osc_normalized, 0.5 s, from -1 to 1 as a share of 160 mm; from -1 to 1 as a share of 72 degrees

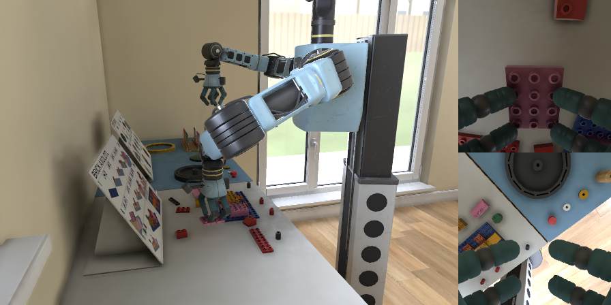R 421 -340 317, 0 0 -100, -34 -94 1, 22, tips 19 -19 109, 19 19 109, -19 20 109, -19 -20 109. L 357 134 50, 0 0 -100, 49 -87 -1, 28, tips 19 22 109, 19 -23 109, -19 -23 109, -19 22 109. Base. Camera 211 1041 511, 10 -96 -27, -99 -10 -1

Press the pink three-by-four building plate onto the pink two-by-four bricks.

[0.000, -0.002, -0.001, 0.000, 0.000, 0.000, 0.60, 0.000, 0.000, 0.000, 0.000, 0.000, 0.000, 0.000, 0.000, 0.000, 0.000, 0.000, 0.000, -0.231, -0.531, 0.100, 0.006, 0.000, -0.087, 0.75, 0.000, 0.000, 0.000, 0.000, 0.000, 0.000, 0.000, 0.000, 0.000, 0.000, 0.000, 0.000, 0.000, 0.000, 0.000]
